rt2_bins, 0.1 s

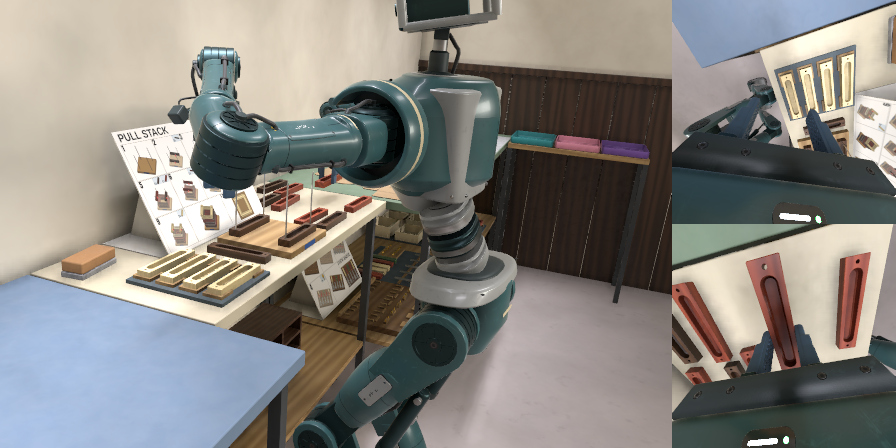R 515 -426 71, 0 0 -100, -99 -15 0, 30. L 290 330 225, 0 0 -100, 93 -37 0, 66. Base. Camera -401 1114 493, 47 -83 -30, -86 -51 6

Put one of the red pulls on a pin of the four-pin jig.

0 125 136 132 127 128 116 209 128 128 128 128 128 128 102 128 128 128
